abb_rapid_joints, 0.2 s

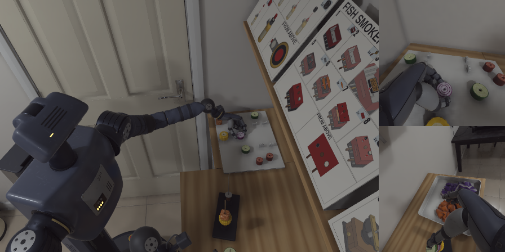R joints 95 48 -79 128 -125 96 -21, 540 -147 1177, 57 51 -64, 44 -85 -28, 96, tips 15 -12 123, 21 106 124, 4 106 125, -13 107 122, -28 104 102. L joints -9 44 32 76 73 -49 13, 474 616 876, 44 -47 -76, -73 -69 0, 19, tips 15 -22 124, 15 -70 125, 6 -44 71, -10 -40 63, -21 -40 57. Torso joints 740. Base. Camera 594 -372 1967, -25 65 -72, 96 28 -8
T_ROB_R: MoveAbsJ [95.3,48.2,-79.1,127.5,-125.3,95.6,-20.5], vmax, fine, tool0;
T_ROB_R: g_MoveTo 96.0;
T_ROB_R: Set_thumb [14.9,-12.0,123.1];
T_ROB_R: Set_index [21.1,105.6,124.2];
T_ROB_R: Set_middle [3.9,106.2,125.3];
T_ROB_R: Set_ring [-12.5,106.7,121.6];
T_ROB_R: Set_little [-28.2,104.4,102.2];
T_ROB_L: MoveAbsJ [-9.2,44.4,32.5,75.9,73.4,-49.4,13.4], vmax, fine, tool0;
T_ROB_L: g_MoveTo 19.3;
T_ROB_L: Set_thumb [14.8,-22.4,123.9];
T_ROB_L: Set_index [15.5,-69.9,124.8];
T_ROB_L: Set_middle [6.5,-43.5,70.9];
T_ROB_L: Set_ring [-10.0,-40.4,62.9];
T_ROB_L: Set_little [-21.0,-39.6,56.8];
Set_torso [739.9];
Set_base [0.0,0.0,0.0];

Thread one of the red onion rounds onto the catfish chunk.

T_ROB_R: MoveAbsJ [95.3,48.3,-79.1,127.6,-125.3,95.5,-20.5], vmax, fine, tool0;
T_ROB_L: MoveAbsJ [-10.7,46.4,34.2,80.5,72.0,-51.7,18.9], vmax, fine, tool0;
T_ROB_L: g_MoveTo 4.3;
T_ROB_L: Set_thumb [16.4,-34.4,121.9];
T_ROB_L: Set_index [16.8,-59.4,122.8];
T_ROB_L: Set_middle [6.5,-43.5,68.5];
T_ROB_L: Set_ring [-10.0,-40.4,60.6];
T_ROB_L: Set_little [-20.9,-39.6,54.7];
